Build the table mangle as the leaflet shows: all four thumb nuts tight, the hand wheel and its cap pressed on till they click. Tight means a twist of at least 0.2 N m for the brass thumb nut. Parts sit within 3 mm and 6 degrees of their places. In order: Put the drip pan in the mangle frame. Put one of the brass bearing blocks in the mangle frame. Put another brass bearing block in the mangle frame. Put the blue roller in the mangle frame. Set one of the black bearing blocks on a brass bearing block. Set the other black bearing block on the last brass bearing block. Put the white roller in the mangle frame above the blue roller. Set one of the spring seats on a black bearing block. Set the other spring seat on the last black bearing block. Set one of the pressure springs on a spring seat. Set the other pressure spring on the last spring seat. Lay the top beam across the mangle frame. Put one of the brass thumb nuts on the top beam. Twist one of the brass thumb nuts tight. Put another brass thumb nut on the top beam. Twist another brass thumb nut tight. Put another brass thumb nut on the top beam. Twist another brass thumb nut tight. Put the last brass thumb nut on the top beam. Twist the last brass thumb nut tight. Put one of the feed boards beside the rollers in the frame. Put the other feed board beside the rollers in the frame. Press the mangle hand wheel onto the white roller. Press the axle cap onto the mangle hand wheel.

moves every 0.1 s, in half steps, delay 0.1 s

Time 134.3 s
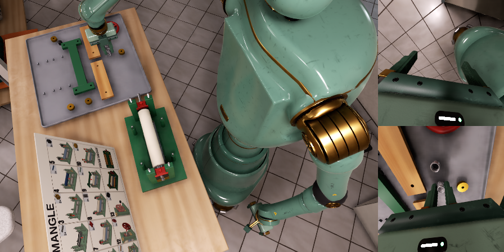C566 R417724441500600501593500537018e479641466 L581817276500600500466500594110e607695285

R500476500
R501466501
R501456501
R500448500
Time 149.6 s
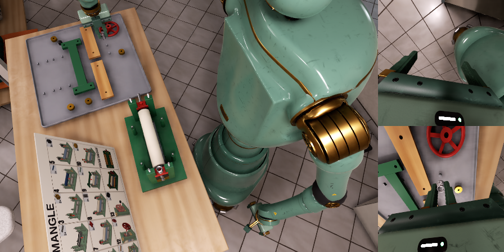C566 R413711451500600500593500537017e481637469 L581816276500600500466500594110e607695285

R545454425500468497500
R554454408500458497500e503482506
R558454401499452496500e496482498
R561456396499446496500e489486491
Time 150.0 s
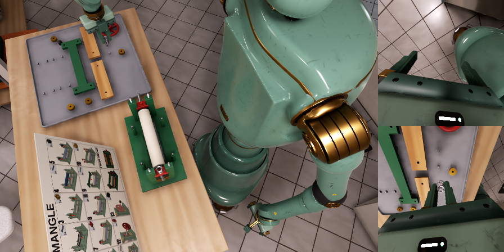C566 R423701434500600501581500559017e483633472 L581817276500600500466500594110e607695285

R562458394499442496500
R562460394499442496500
R562460394499440496500
R562462394499440496500
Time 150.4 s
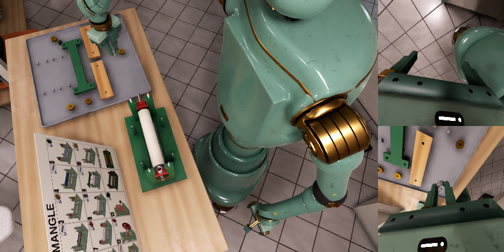C566 R435692412502600500551499586017e479631469 L581816276500600500466500594110e607695285

R561462393499440496500
R562464391497442497500
R562466391497442497500
R562470394497446497500
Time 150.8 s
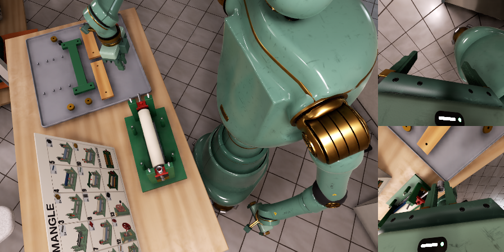C566 R447685389503600500511499599017e471630459 L581817276500600500466500594110e607695285

R561472396497450497500
R555480407497458497500
R546486421499466499500
R534496443499478499500
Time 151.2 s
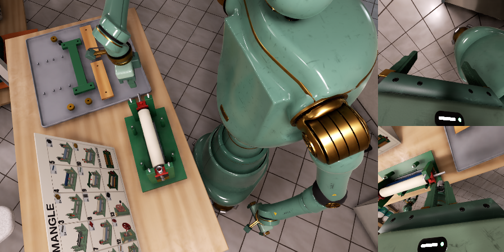C566 R459680368505600501477500597017e463628442 L581817276500600500466500594110e607695285

R522504462
R512506481
hold
hold
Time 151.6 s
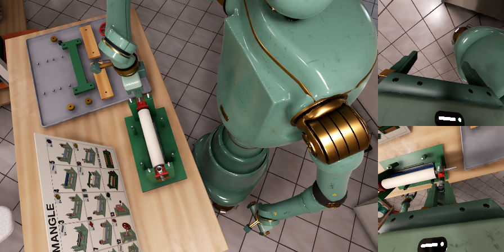C566 R463680361505600501470501596017e460628433 L581817276500600500466500594110e607695285

hold
hold
hold
R500500503
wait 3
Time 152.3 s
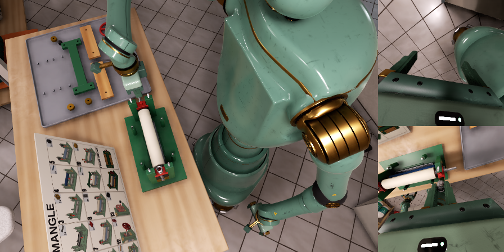C566 R463680361505600501471501596017e460628433 L581817276500600500466500594110e607695285

R499500501501498499500
R497504500503498497500
R497516500
R500528500
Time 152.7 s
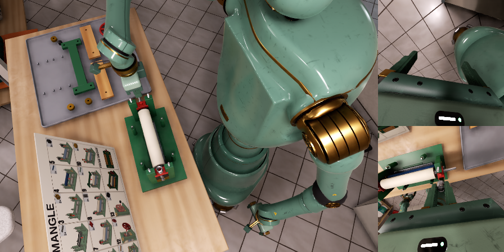C566 R462681361506600502470500595017e460628433 L581816276500600500466500594110e607695285

R501536501
R500536500
R500534500
R501526499
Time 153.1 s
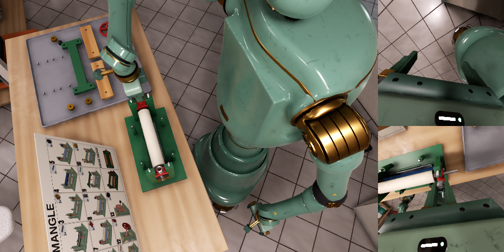C566 R462688362506600502470500595017e460633433 L581816276500600500466500594110e607695285

R501518501e503520503
R501510501
R500506500
R500506500
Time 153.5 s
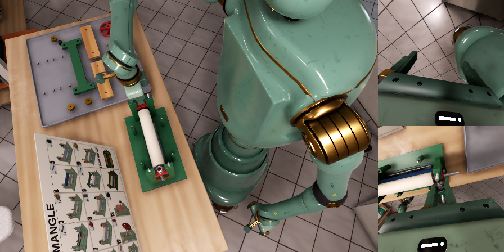C566 R462692362506600502470500595017e461636433 L581817276500600500466500594110e607695285

R500510500
R501514501
R500516500
R500514500
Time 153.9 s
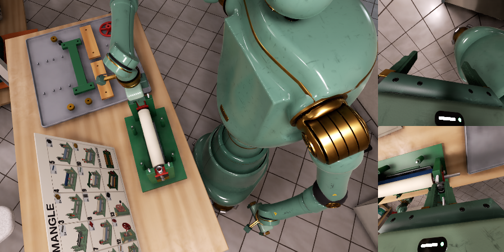C566 R462695362506600502470500595017e461638433 L581817276500600500466500594110e607695285

hold
hold
R500502500499500499514
R500502500499500499510
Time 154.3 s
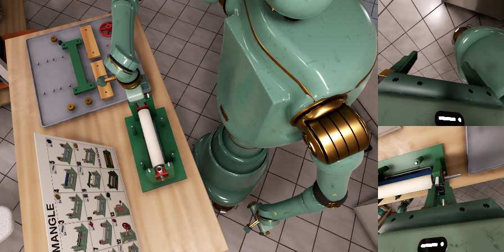C566 R462696361506600502470500595017e461639433 L581817276500600500466500594110e607695285

hold
R501498501
hold
R500490500
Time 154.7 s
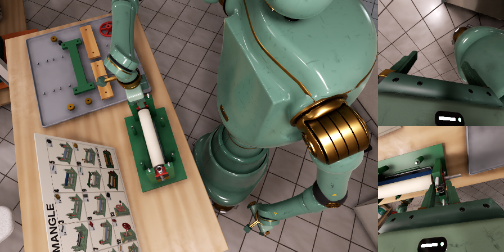C566 R462696362507600501470501595027e461639433 L581817276500600500466500594110e607695285

R500482500
R500470500
R500460500
R500450500
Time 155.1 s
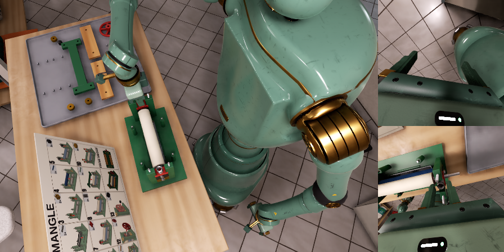C566 R462693362507600501470501595027e461637433 L581817276500600500466500594110e607695285

R496444504501502501500
R470446523501514501500
R442456546501528501521
R416474566501546501500
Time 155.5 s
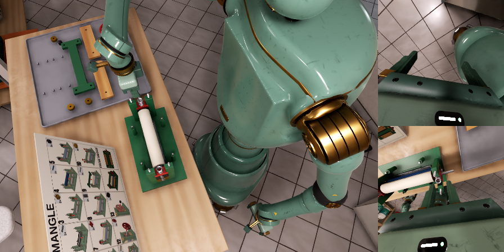C566 R458681364506600501476500597027e460629435 L581817276500600500466500594110e607695285

R403488575501558501500e518494554
R400500578503562503500
R402508576503560503500
R410516568501552504500
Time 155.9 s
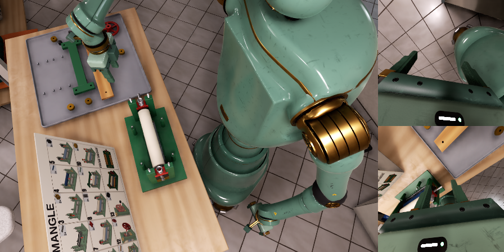C566 R439679380505600500517499599048e464626446 L581816276500600500466500594110e607695285

R425522557501542504500
R448526541501528501500
R468526525501514501500
R487518510
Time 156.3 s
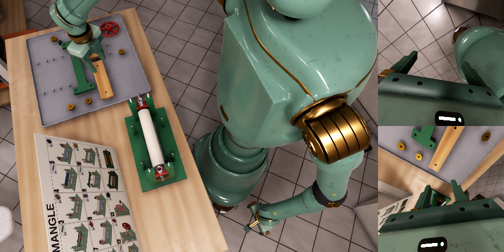C566 R425683391505600499542499591048e466628450 L581816276500600500466500594110e607695285

R497506503
hold
hold
hold
hold
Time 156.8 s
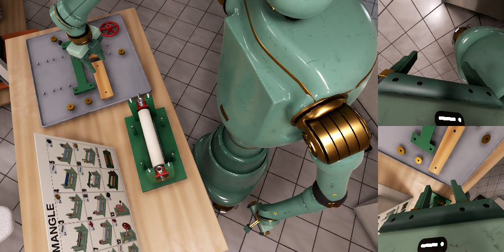C566 R424685392504600500543499590048e466629450 L581817276500600500466500594110e607695285

R500510500e499510501 L501508501e500508500
R500526500e496524501 L501524501e500522500
R500542500e494538503 L501540501e497538500
R499552499e494544503 L501550499e489546500
R500554500e494546503 L503552500e483546500
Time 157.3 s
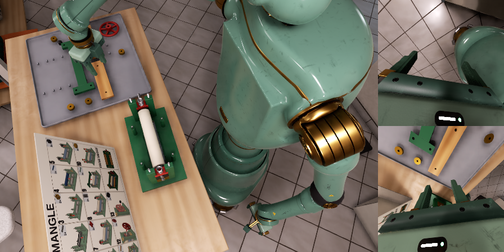C566 R424689392504600500543499591048e465633450 L581820277500600500466500594110e607699285

R500546500e494542503 L501546501e487542498
R500540500e493538504 L501540501501500499500e496540498
R500538500e493540504 L500540500e499540499
R501540501e493542504 L500542500500500500500e499542499
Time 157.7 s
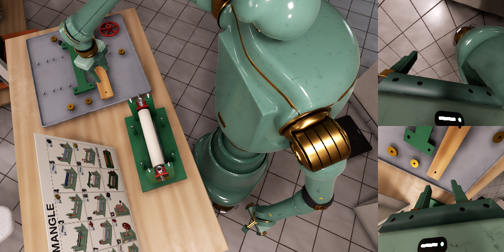C566 R424700392504600500543499591048e464642451 L581831277500600500466500594110e604708285

R501540501e493542504 L497542500e496542498
R501534501e494538505 L497536500e503538497
R500520500e494528505 L496522498e510528499
R501504499 Le510512499
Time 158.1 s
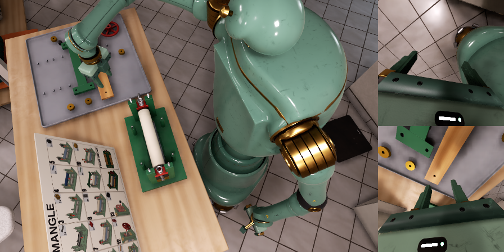C566 R424709392504600500543499590048e463651452 L581840277500600501466500594110e604717285

L500500500499500501500
hold
hold
hold
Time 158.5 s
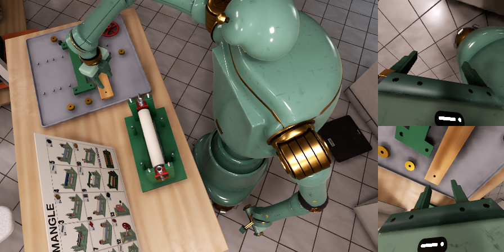C566 R424709392504600500543499590048e462652452 L581841276500600500466500594110e605718285

R486498511500506500500
R470496526500514500500
R448494541501526501500
R432494553501536501500 L500500500
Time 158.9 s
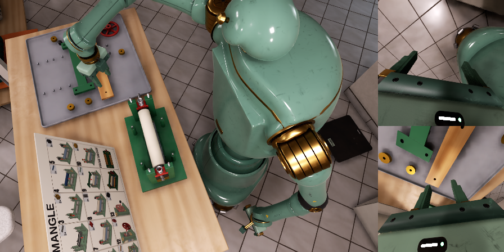C566 R421709394504600500547499588048e462652453 L581841276500600500466500594110e605718285

R419494563501548504500
R412494570501554504500
R409496572501558504500
R412500570501556504500
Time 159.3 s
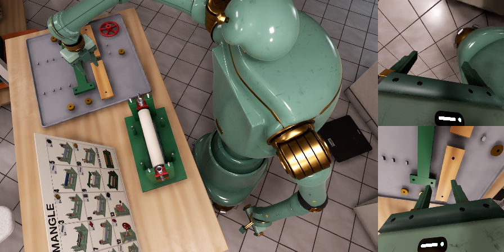C566 R406708407502600499572499569048e462651451 L581841276500600500466500594110e605718285

R422506560501546504500
R436510549503536503500
R455516534503522503500
R473518520501512504500
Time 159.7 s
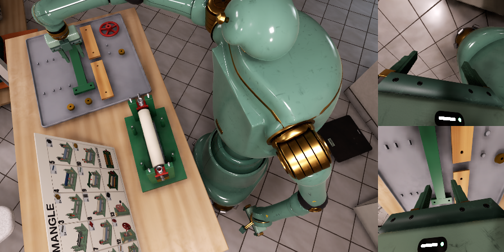C566 R390709420501600499591499541048e458652443 L581841276500600500466500594110e605718285

R487514510
hold
hold
hold
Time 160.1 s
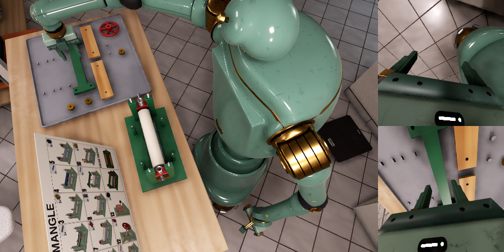C566 R386711423500600500593500537048e457653440 L581841276500600500466500594110e605718285

R500512500501500499500
R500526500
R501542499
R500548500
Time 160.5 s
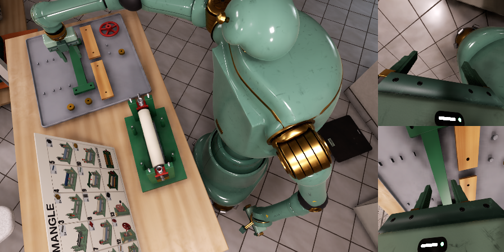C566 R386714423500600500593499537048e456654439 L581841276500600500466500594110e605718285

R500544500
R501536499
R503528500
R501518501
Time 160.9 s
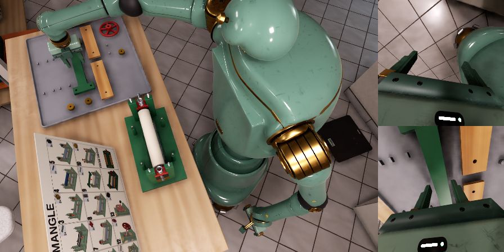C566 R386723423501600500593499537048e456659438 L581841276500600500466500594110e605718285

R500510500
hold
hold
hold
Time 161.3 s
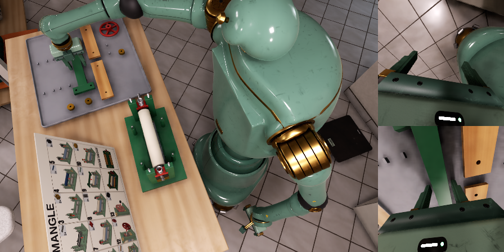C566 R386726423500600500593499537048e456660437 L581841276500600500466500594110e605718285

R501498501500500500460
R501498501500500500460
R500498500500500500460
hold
R500494500
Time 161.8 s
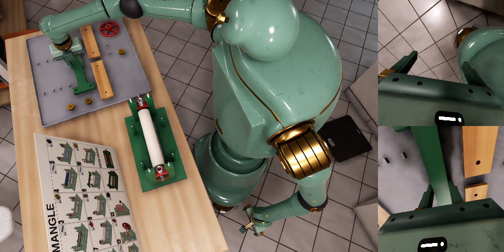C566 R386726423501600500593499537036e456660437 L581841276500600500466500594110e605718285

R500484500
R500470500
R501456499
R503442500
